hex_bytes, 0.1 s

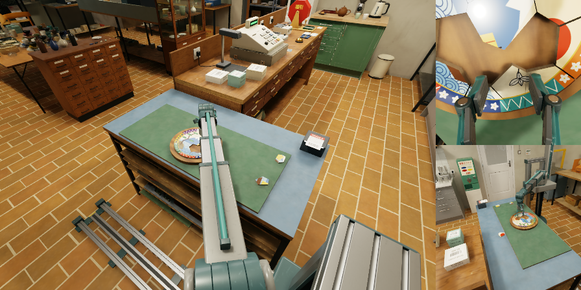R -58 752 810, -1 100 0, 72 1 69, 53. Base. Camera 1601, 0 68 74, 100 0 0

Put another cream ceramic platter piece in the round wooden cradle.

7FF7FE7CB800800800605800800800
